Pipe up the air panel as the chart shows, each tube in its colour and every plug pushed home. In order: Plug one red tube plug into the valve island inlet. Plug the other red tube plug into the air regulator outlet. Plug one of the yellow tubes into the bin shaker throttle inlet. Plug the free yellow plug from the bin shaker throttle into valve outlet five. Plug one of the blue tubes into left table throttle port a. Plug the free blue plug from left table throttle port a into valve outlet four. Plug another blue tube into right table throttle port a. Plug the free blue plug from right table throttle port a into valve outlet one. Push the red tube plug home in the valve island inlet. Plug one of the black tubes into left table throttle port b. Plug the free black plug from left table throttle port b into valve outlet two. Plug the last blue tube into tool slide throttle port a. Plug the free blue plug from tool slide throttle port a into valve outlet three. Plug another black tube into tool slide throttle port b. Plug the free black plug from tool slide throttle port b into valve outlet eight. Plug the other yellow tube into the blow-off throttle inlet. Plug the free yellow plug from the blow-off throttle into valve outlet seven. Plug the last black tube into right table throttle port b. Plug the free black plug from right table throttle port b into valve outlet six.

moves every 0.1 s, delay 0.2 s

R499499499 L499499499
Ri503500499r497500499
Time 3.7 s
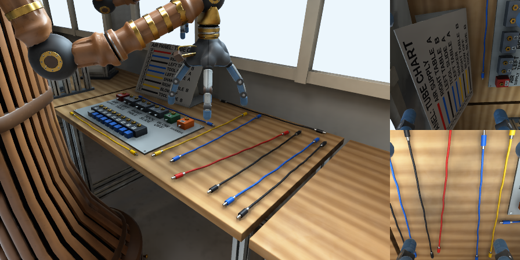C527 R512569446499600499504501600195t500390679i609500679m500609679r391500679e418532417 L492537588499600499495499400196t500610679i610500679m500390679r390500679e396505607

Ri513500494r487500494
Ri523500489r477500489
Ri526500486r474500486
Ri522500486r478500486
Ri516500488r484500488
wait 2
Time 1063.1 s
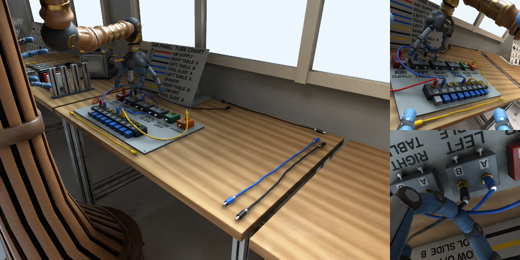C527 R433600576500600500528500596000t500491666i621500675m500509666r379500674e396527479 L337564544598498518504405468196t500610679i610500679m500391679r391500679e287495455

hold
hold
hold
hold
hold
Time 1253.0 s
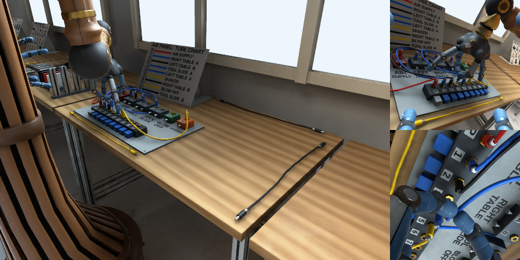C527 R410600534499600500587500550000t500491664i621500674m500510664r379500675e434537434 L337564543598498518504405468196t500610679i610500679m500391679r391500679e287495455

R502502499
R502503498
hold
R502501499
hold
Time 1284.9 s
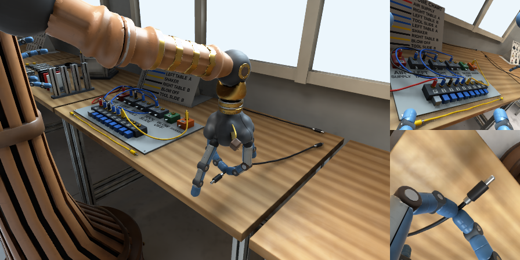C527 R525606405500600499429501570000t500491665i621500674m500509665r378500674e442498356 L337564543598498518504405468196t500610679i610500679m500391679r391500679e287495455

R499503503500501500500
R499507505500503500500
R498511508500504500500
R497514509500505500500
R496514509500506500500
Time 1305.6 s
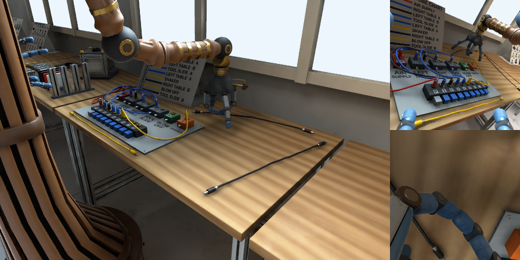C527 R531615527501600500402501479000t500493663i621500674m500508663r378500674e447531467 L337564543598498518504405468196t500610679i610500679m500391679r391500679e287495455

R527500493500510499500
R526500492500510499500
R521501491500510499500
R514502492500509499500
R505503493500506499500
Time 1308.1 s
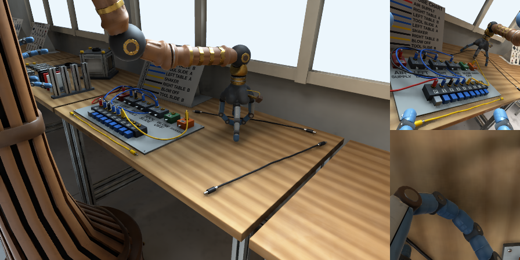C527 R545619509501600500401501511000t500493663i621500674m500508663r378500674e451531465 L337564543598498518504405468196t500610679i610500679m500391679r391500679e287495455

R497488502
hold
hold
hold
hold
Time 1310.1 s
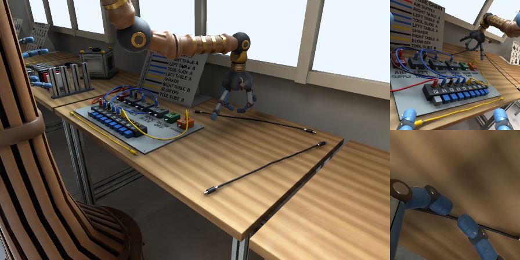C527 R547611524500600499429501571016t500482663i646500657m500518663r354500658e455526477 L337564544598498518504405468196t500610679i610500679m500391679r391500679e287495455

R500499508501515500500
R500500508501515500500
R500500508500515500500
R499500508500515500500
R499500508500515500500
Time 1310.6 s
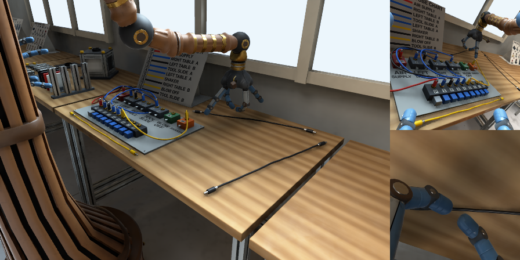C527 R547611529500600499453500588016t500482663i646500657m500518663r354500658e456524481 L337564544598498518504405468196t500610679i610500679m500391679r391500679e287495455

R499501507500515500500
R499501507500515500500
R499502507500515499500e500495510
R500502507500515499500
R499503506500515500500
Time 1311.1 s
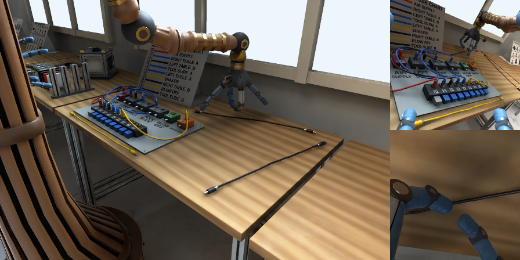C527 R547612533499600499481501598016t500482663i646500657m500518663r354500658e457522485 L337564544598498518504405468196t500610679i610500679m500391679r391500679e287495455

R499504504500516500500
R499504503500516500500
R499504501500514500500
R500504500501512500500
R499505499500509500500
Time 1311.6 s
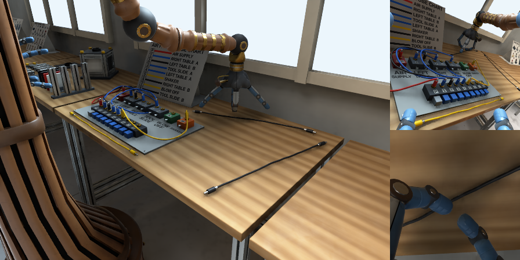C527 R547614537499600499511501599016t500482663i646500657m500518663r354500658e458520489 L337564544598498518504405468196t500610679i610500679m500391679r391500679e287495455

R499507499500506499500
R499508499500504499500
R499507499500503500500
R500505499500502500500
hold
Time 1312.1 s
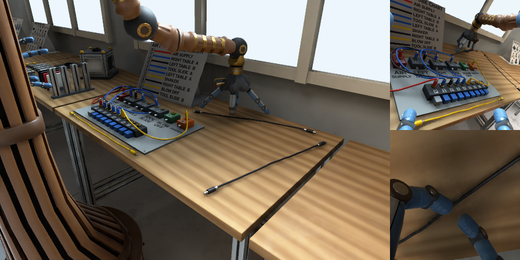C527 R546618537500600499526501596016t500482663i646500657m500518663r354500658e458519489 L337564544598498518504405468196t500610679i610500679m500391679r391500679e287495455

R499500499
hold
hold
R500501500
R500504500
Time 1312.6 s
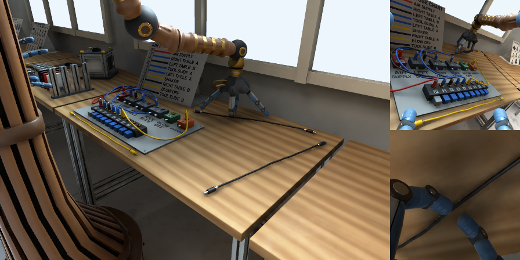C527 R546619537500600499528501596016t500482663i646500657m500518663r354500658e459519489 L337564543598498518504405468196t500610679i610500679m500391679r391500679e287495455

R500505501
R501505502
R500505501
R500504500
R500504499
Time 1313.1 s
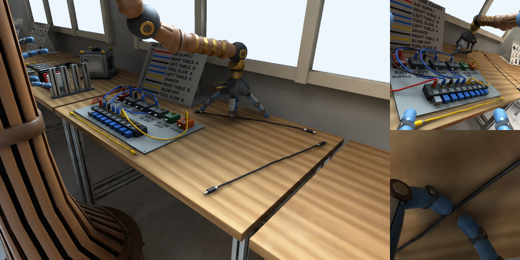C527 R547622538499600499528501596016t500482663i646500657m500518663r354500658e461518490 L337564544598498518504405468196t500610679i610500679m500391679r391500679e287495455

R500503499
R499502499
R499501500
hold
hold
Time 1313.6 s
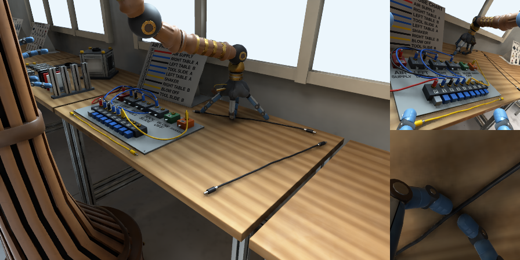C527 R547624538500600499528501596016t500482663i646500657m500518663r354500658e462517490 L337564543598498518504405468196t500610679i610500679m500391679r391500679e287495455

hold
hold
Rt500505500m500495500
hold
Rt500505500m500495500
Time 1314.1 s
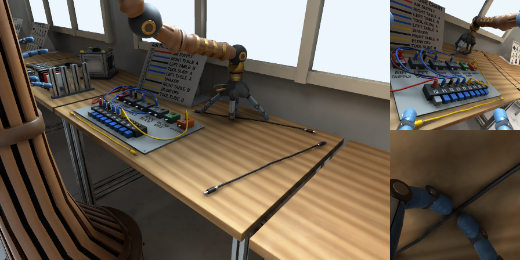C527 R547624538500600499528501596016t500482663i646500657m500518663r354500658e462517490 L337564544598498518504405468196t500610679i610500679m500391679r391500679e287495455

Rt500505500m500495500
Rt500505500m500495500
Rt500505500m500495500
Rt500505500m500494500
Rt500505500m500493501
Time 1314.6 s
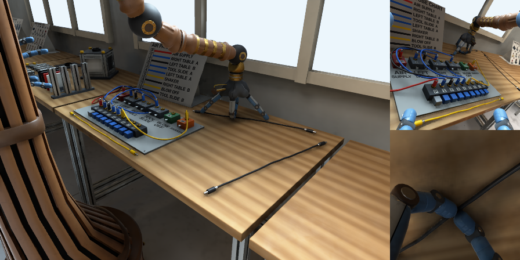C527 R547624538500600499528501596000t500491663i646500657m500511663r354500658e462517490 L337564544598498518504405468196t500610679i610500679m500391679r391500679e287495455

Rt500501499m500497498
Rt500505496i498500502m500493495r502500502
Rt500507495i493500506m500491493r507500506
hold
Ri492500506r508500507
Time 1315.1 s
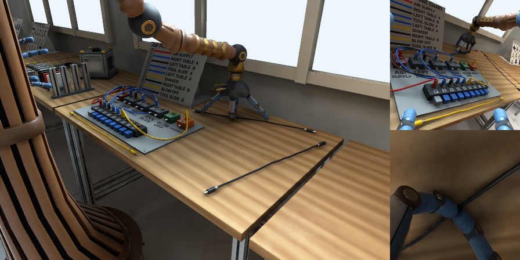C527 R547624538500600499528501596000t500491665i645500658m500509665r355500658e462517490 L337564544598498518504405468196t500610679i610500679m500391679r391500679e287495455

Rt500506495i492500506r508500506
Ri492500506r508500506
Ri492500505
R499498499i492500505r507500505
R499492498i492500505
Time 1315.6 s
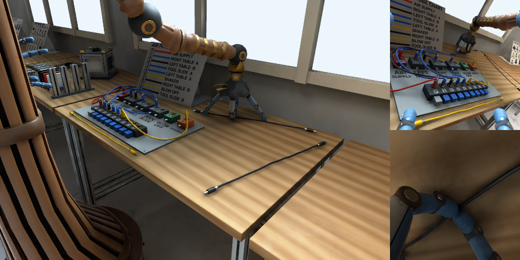C527 R547624538500600499528501596000t500492665i635500666m500509666r364500666e462517490 L337564544598498518504405468196t500610679i610500679m500391679r391500679e287495455

R497491487i492500505
R492495467i492500504r503500502
R490499464i494500503
R495499479
R499499495
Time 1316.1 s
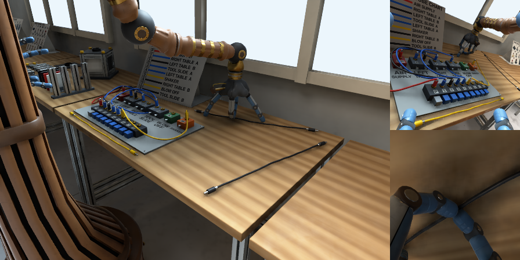C527 R544621529500600499528501596000t500492665i623500673m500509666r370500670e457522486 L337564544598498518504405468196t500610679i610500679m500391679r391500679e287495455

hold
hold
hold
hold
hold
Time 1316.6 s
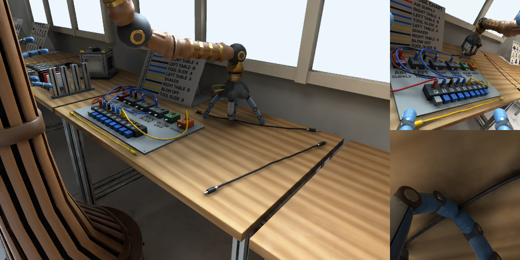C527 R544621527500600499528501596000t500492665i621500674m500509666r371500671e454524482 L337564544598498518504405468196t500610679i610500679m500391679r391500679e287495455

R497495491500499500500
R494491482500497500500
R491489472500495500500
R490488465501494500500e481515475
R489490458500494500500
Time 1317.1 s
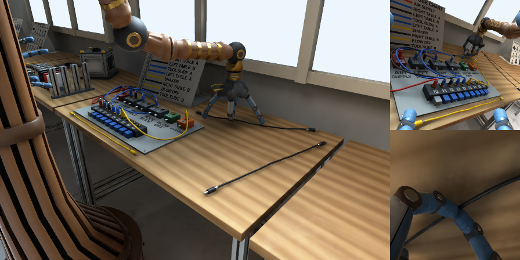C527 R542619522500600499525501597000t500492665i621500674m500509666r371500671e451526479 L337564544598498518504405468196t500610679i610500679m500391679r391500679e287495455

R488493454500494501500
R489496450500494501500
R491497446500495500500
R491497444500495500500
R490497445500495501500
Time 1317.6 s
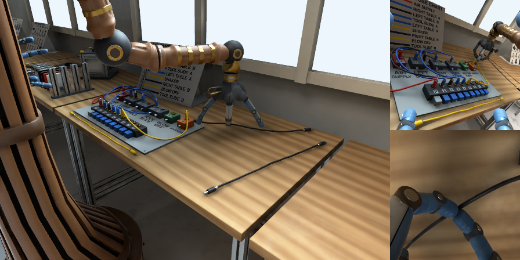C527 R536615498500600499514501599000t500492665i621500674m500509666r371500671e441534462 L337564543598498518504405468196t500610679i610500679m500391679r391500679e287495455

R491498452500494501500
R493500459500495500500
R495506468500496500500
R496512476500497501500
R497513484499498501500
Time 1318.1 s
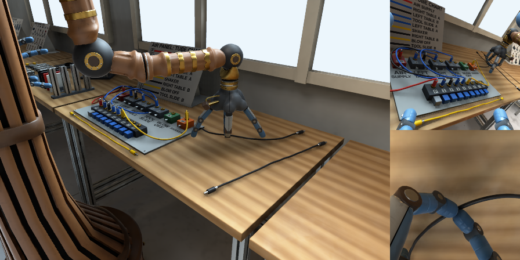C527 R532614472500600500504500600000t500492665i621500674m500509666r371500671e433537442 L337564543598498518504405468196t500610679i610500679m500391679r391500679e287495455

R498511490499498500500
R499506495
hold
hold
hold
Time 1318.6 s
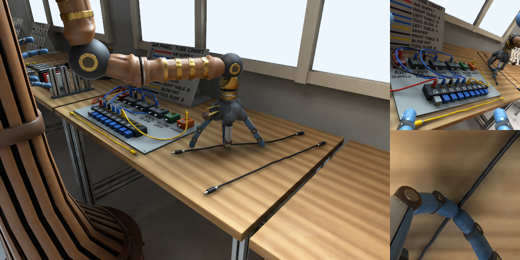C527 R531619466500600499501501600000t500492665i621500674m500509666r371500671e431537438 L337564543598498518504405468196t500610679i610500679m500391679r391500679e287495455

hold
R500500501
R500500502
hold
hold
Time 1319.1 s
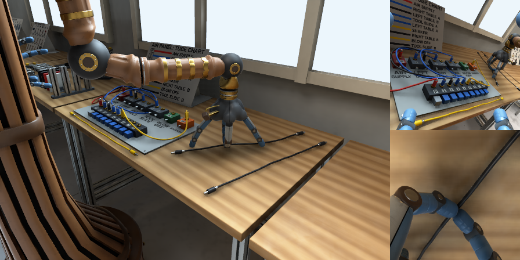C527 R531619466500600499501501600000t500492665i621500674m500509666r371500671e431537438 L337564543598498518504405468196t500610679i610500679m500391679r391500679e287495455

hold
hold
R499495500
R498489501
R497484501
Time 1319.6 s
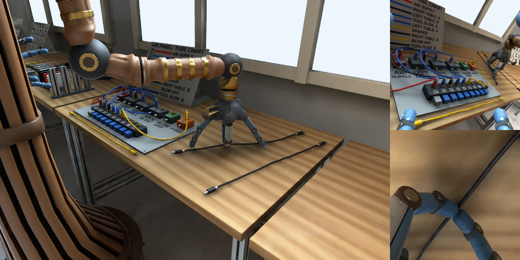C527 R531619466500600499501501600000t500492665i621500674m500509666r371500671e431537439 L337564543598498518504405468196t500610679i610500679m500391679r391500679e287495455

R497481501
R497479501
R497478501
R496479500
R496479500
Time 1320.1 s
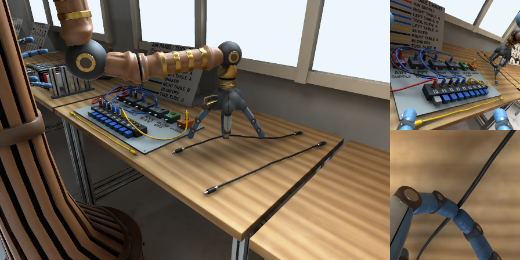C527 R529609467500600499501501600000t500492665i621500674m500509666r371500671e430537436 L337564543598498518504405468196t500610679i610500679m500391679r391500679e287495455

R497479501
R497478502
R496478502
R496479501
R497484501
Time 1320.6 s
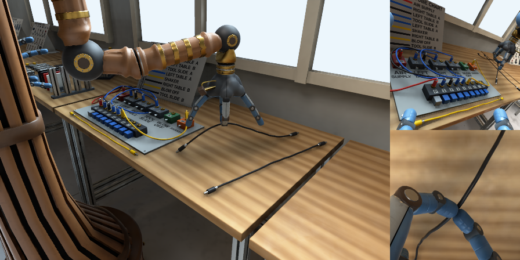C527 R528598467500600499501501600000t500492665i621500674m500509666r371500671e429537435 L337564543598498518504405468196t500610679i610500679m500391679r391500679e287495455

R498489501
R499494500
hold
hold
hold
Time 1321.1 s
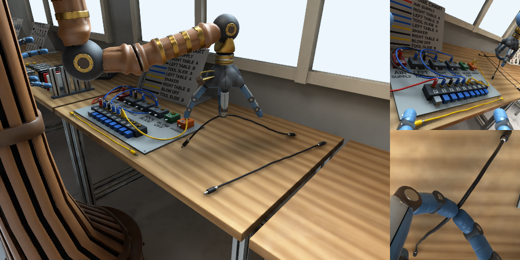C527 R526591467500600499501501600000t500492665i621500674m500509666r371500671e429537435 L337564543598498518504405468196t500610679i610500679m500391679r391500679e287495455

hold
hold
R502494502
R505487503
R507481504
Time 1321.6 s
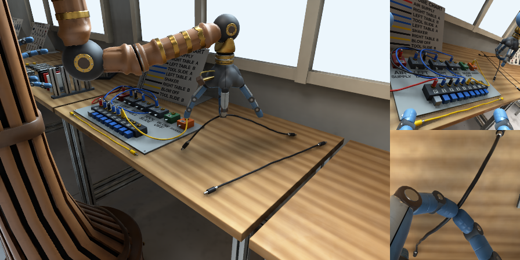C527 R526591467500600499501501600000t500492665i621500674m500509666r371500671e429537435 L337564543598498518504405468196t500610679i610500679m500391679r391500679e287495455

R508477505
R510475506
R510475504
R511475504
R511476503
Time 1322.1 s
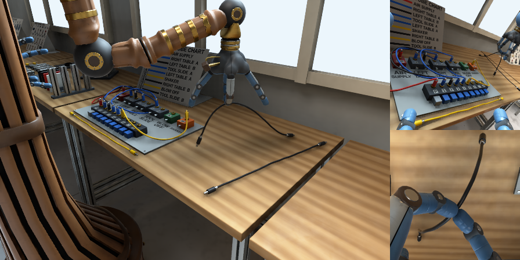C527 R531580470500600499501501600000t500492665i621500674m500509666r371500671e434537443 L337564543598498518504405468196t500610679i610500679m500391679r391500679e287495455

R511481502500500499500e509496527
R507487501e503495531
R500493502499500500500e498495532
R497498502499500501500
hold
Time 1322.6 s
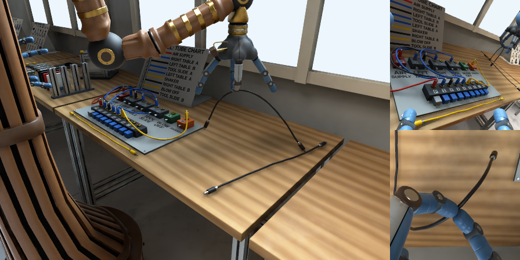C527 R536570471501600500501500600000t500492665i621500674m500509666r371500671e439535455 L337564543598498518504405468196t500610679i610500679m500391679r391500679e287495455

hold
hold
hold
hold
R499499500
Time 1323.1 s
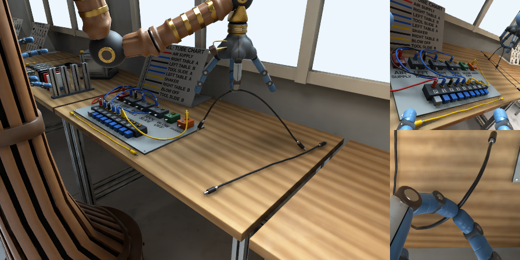C527 R536570471500600499501501600000t500492665i621500674m500509666r371500671e438534460 L337564543598498518504405468196t500610679i610500679m500391679r391500679e287495455

hold
hold
hold
hold
hold
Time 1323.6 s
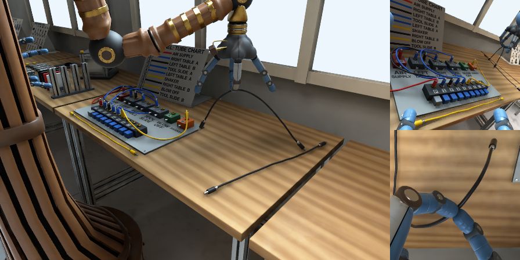C527 R535570471500600499501501600000t500492665i621500674m500509666r371500671e438534460 L337564543598498518504405468196t500610679i610500679m500391679r391500679e287495455

hold
hold
hold
hold
hold
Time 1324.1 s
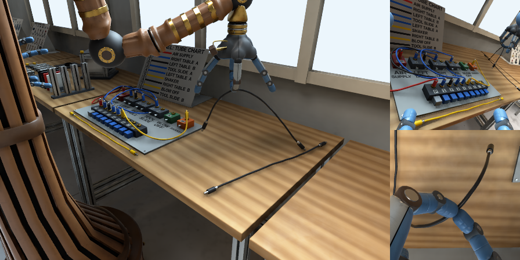C527 R535570471500600499501501600000t500492665i621500674m500509666r371500671e438534460 L337564543598498518504405468196t500610679i610500679m500391679r391500679e287495455

hold
hold
hold
hold
hold
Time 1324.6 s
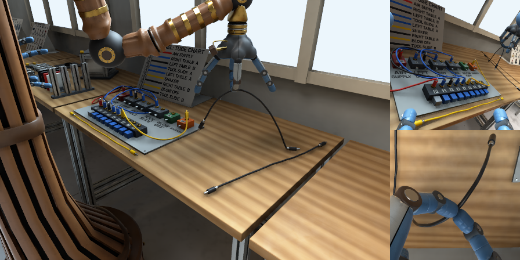C527 R535570471500600499501501600000t500492665i621500674m500509666r371500671e438534460 L337564543598498518504405468196t500610679i610500679m500391679r391500679e287495455

hold
hold
hold
hold
hold
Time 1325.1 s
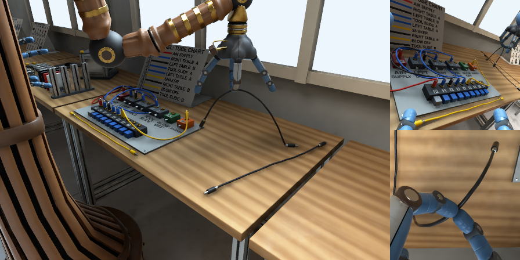C527 R535570471500600499501501600000t500492665i621500674m500509666r371500671e438534460 L337564543598498518504405468196t500610679i610500679m500391679r391500679e287495455

hold
hold
hold
hold
hold
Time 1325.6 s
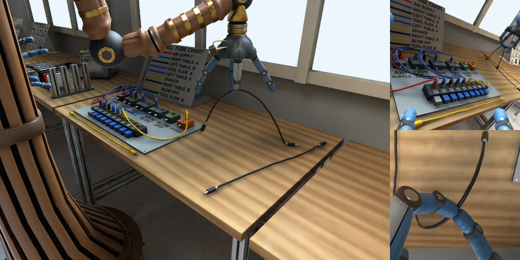C527 R535570471500600499501501600000t500492665i621500674m500509666r371500671e438534460 L337564543598498518504405468196t500610679i610500679m500391679r391500679e287495455

hold
hold
hold
hold
hold
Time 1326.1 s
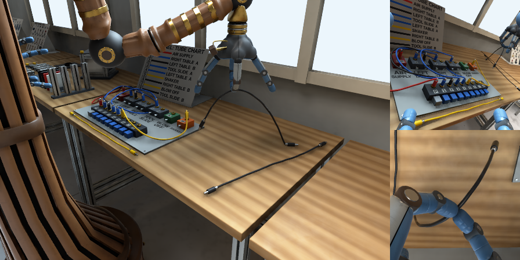C527 R535570471500600499501501600000t500492665i621500674m500509666r371500671e438534460 L337564543598498518504405468196t500610679i610500679m500391679r391500679e287495455

hold
hold
hold
hold
hold
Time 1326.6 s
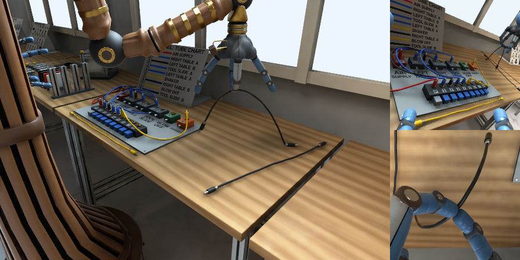C527 R535570471500600499501501600000t500492665i621500674m500509666r371500671e438534460 L337564543598498518504405468196t500610679i610500679m500391679r391500679e287495455

hold
hold
hold
hold
hold
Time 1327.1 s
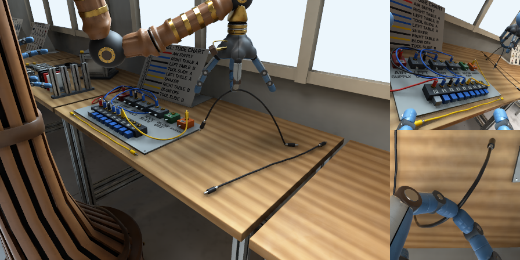C527 R535570471500600499501501600000t500492665i621500674m500509666r371500671e438534460 L337564543598498518504405468196t500610679i610500679m500391679r391500679e287495455

hold
hold
hold
hold
hold
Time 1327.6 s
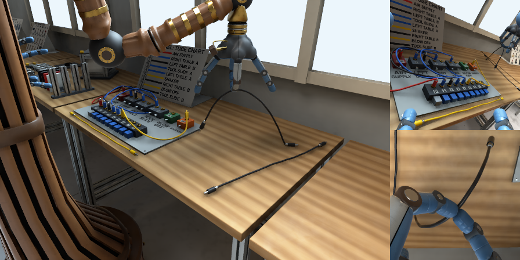C527 R535570471500600499501501600000t500492665i621500674m500509666r371500671e438534460 L337564543598498518504405468196t500610679i610500679m500391679r391500679e287495455

hold
hold
hold
hold
hold
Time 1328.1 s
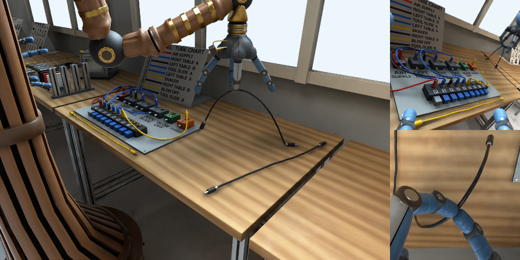C527 R535570471500600499501501600000t500492665i621500674m500509666r371500671e438534460 L337564543598498518504405468196t500610679i610500679m500391679r391500679e287495455

hold
hold
hold
hold
hold
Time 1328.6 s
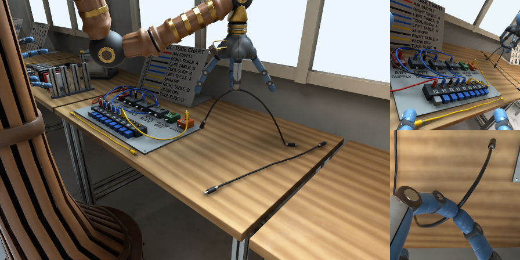C527 R535570471500600499501501600000t500492665i621500674m500509666r371500671e438534460 L337564543598498518504405468196t500610679i610500679m500391679r391500679e287495455

R500507500
R499516500e496502494
R498524500
R499526500
R498524499
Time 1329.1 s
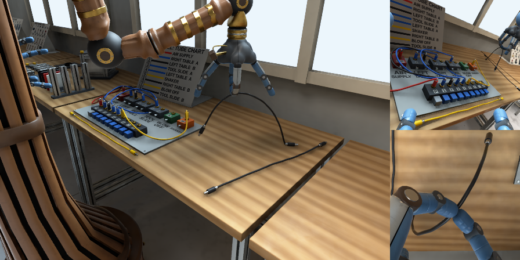C527 R535575471500600499501501600000t500492665i621500674m500509666r371500671e437535459 L337564543598498518504405468196t500610679i610500679m500391679r391500679e287495455

R496520499
R495516499
R495512500
R493510501
R490509500
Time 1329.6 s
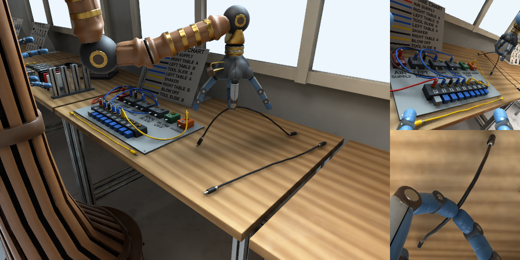C527 R534586471500600499501501600000t500492665i621500674m500509666r371500671e435536450 L337564543598498518504405468196t500610679i610500679m500391679r391500679e287495455

R488507500
R487507500
R485507500
R484506501
R483504500e498496466
